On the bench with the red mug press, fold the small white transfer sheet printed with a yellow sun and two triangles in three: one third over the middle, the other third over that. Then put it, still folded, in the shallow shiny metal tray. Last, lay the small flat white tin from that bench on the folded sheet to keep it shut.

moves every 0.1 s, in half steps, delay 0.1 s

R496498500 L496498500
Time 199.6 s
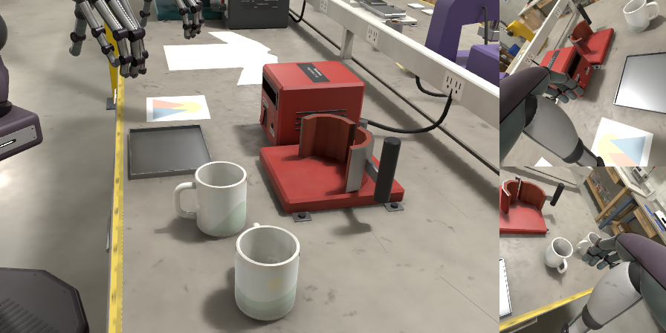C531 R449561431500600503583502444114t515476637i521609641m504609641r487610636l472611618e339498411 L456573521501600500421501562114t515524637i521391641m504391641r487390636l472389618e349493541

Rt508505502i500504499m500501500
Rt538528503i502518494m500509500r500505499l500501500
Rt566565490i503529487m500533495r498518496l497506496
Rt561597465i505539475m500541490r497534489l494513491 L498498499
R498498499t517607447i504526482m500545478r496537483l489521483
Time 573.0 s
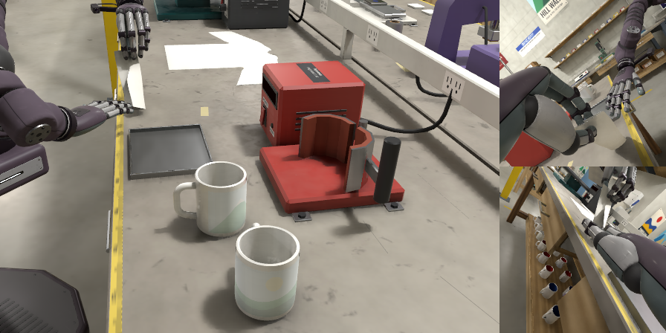C531 R419630480512592536527462588032t561618583i527659609m504671616r482662611l459636596e354557371 L432594538515578439491563577000t516468640i522454641m504454641r488458636l473455621e333554587

R493480458486500504500 L542472472
R500480457487500502500 L544480464500502500500
R505480455487500502500 L542484459
R509482457488500501500 L541488452500504500500
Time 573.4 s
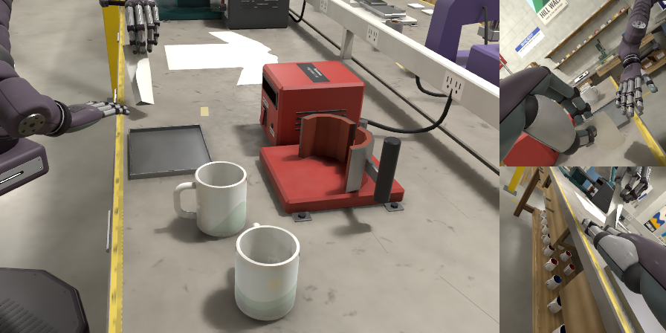C531 R418627472510595529528469591032t561618583i527659609m504671616r482662611l459636596e349553370 L439589533514578439492563577000t516468640i522454641m504454641r488458636l473455621e341551588

R511482458488498501500 L540488449
R511482458488498501500 L538490445499504497500
R513480457488498501500 L536490444
R513480455489500499500 L533492441
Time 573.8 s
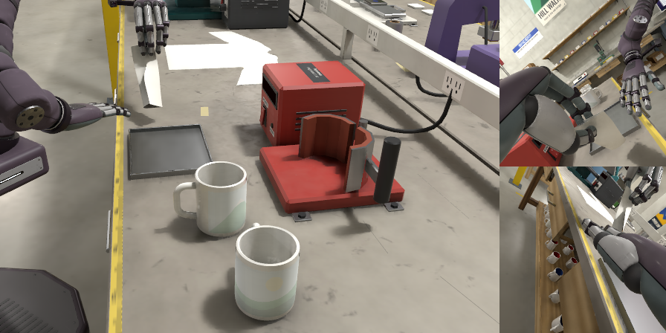C531 R420625466509597523527475593032t561618583i527659609m504671616r482662611l459636596e347552369 L445588525513577438494563578000t516468640i522454641m504454641r488458636l473455621e349550588

R512480456489500499500 L531494442500502500500
R512482456489500499500 L527494440
R512482456489500499500 L524494441500502500500
R513484457489500499500 L522496441
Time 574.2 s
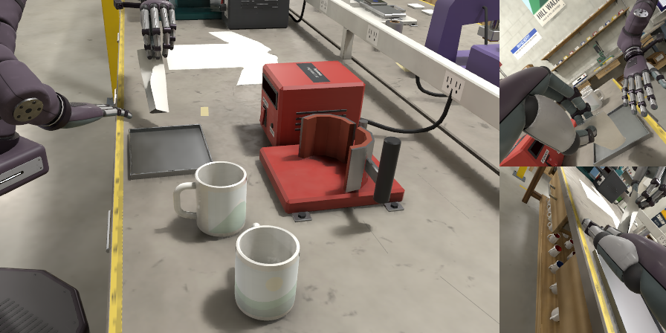C531 R422622459510598518527480594032t561618583i527659609m504671616r482662611l459636596e345550368 L450587516512578438494563578000t516468640i522454641m504454641r488458636l473455621e356548587

R513484457488500498500 L520496440
R513486457488500498500 L520498440501502498500
R513486457488500498500 L520498440
R513484457488500498500 L521500439e544484485
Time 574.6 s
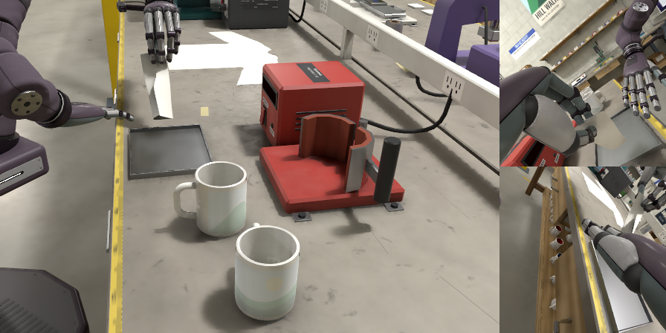C531 R424620452511599512527486595032t561618583i527659609m504671616r482662611l459636596e343549368 L454587507511578438495563578000t516468640i522454641m504454641r488458636l473455621e362546585

R514484460488500498500 L519498438
R516484461486500497500 L516496439498502499500
R516484461486500497500 L515494438
R514486460486500497500 L512494439
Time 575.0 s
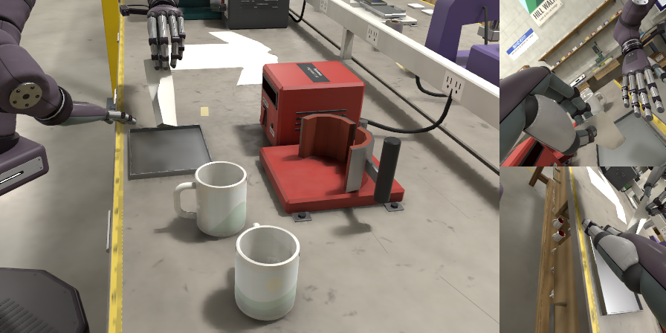C531 R427618446512599505527492596032t561618583i527659609m504671616r482662611l459636596e342547369 L457587498511577438496563578000t516468640i522454641m504454641r488458636l473455621e368544583

R514484460486502497500 L512496439
R513484457486502497500 L512498439
R511486461486502497500 L512500443
R510488464488500496500 L512500447
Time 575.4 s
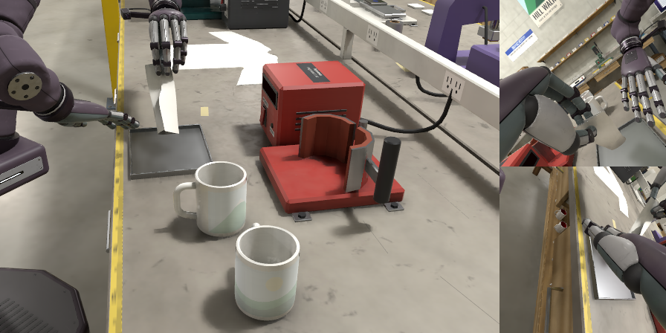C531 R429617440513599499527498596032t561618583i527659609m504671616r482662611l459636596e341545370 L459587490511577438497563577000t516468640i522454641m504454641r488458636l473455621e372543581

R507492470490500497500 L510500455
R506492476492500498500 L505500464
R505494482 L502498474
R503496490496500498500 L499498484
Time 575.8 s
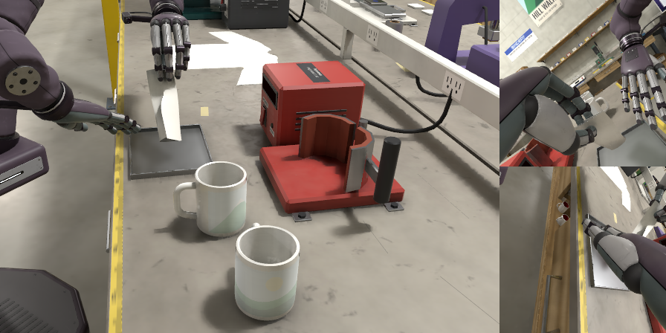C531 R431615435514599493527503596032t561618583i527659609m504671616r482662611l459636596e341544371 L461587483511577437497563577000t516468640i522454641m504454641r488458636l473455621e378542579

hold
hold
hold
L498500495
L501502489
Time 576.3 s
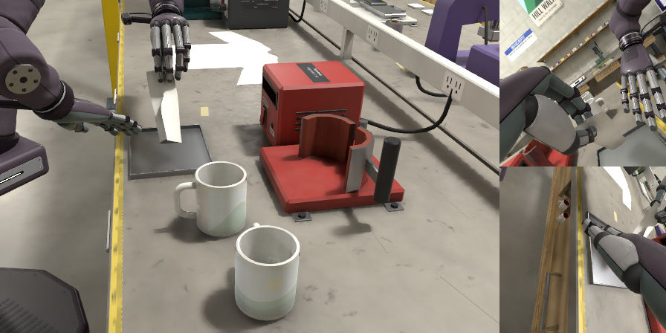C531 R431615435515599492527503596032t561618583i527659609m504671616r482662611l459636596e340544371 L461587482511577437497563577000t516468640i522454641m504454641r488458636l473455621e378542579

L502504483
L503508477
L503510472
L503512468
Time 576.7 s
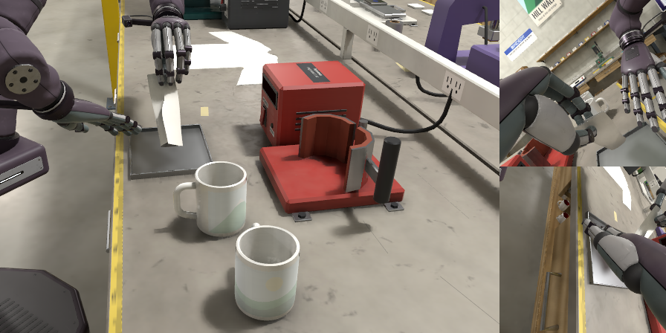C531 R431615435515599492527503596032t561618583i527659609m504671616r482662611l459636596e340544371 L462588479511577437497563577000t516468640i522454641m504454641r488458636l473455621e381542578

L505518469
L503522472
L503530481
L500534491
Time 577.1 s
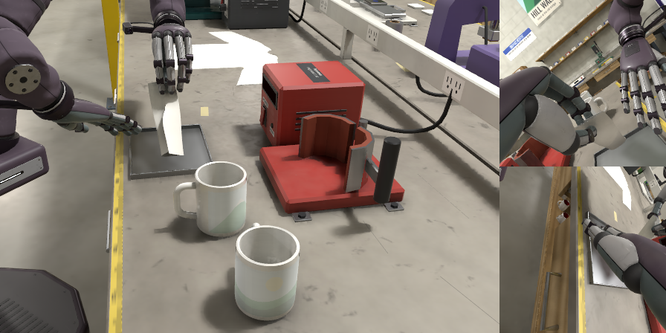C531 R431615435515599492527503596032t561618583i527659609m504671616r482662611l459636596e340544371 L463592475511577437497563577000t516468640i522454641m504454641r488458636l473455621e385543577

L498538499498500499500
L496538507496500498500
L493534517494500499500
L491530525494500499500
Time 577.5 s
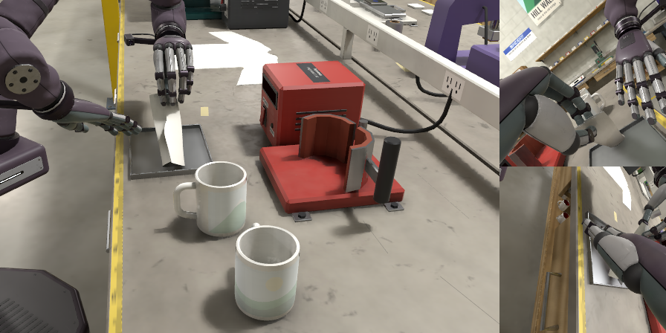C531 R431615435515599492527503596032t561618583i527659609m504671616r482662611l459636596e340544371 L463597475511577437497564577000t516468640i522454641m504454641r488458636l473455621e387546579

L490530528494500499500e492530523
L490530528
L488530527496500500500
L488530527496500500500
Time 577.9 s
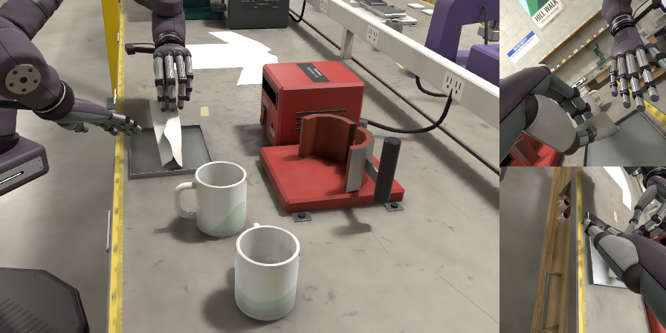C531 R431615435515599492527503596032t561618583i527659609m504671616r482662611l459636596e340544371 L462603479512574434497567575000t516468640i522454641m504454641r488458636l473455621e385552583

L491532527
L492534523496500498500
L494534520
L492536519
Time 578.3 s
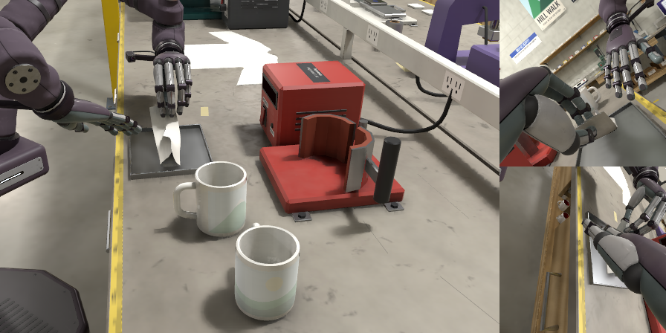C531 R431615435515599492527503596032t561618583i527659609m504671616r482662611l459636596e340544371 L461608483512573433497568573000t516468640i522454641m504454641r488458636l473455621e384557587

L493532517
L493528514
L494520511
L496516507
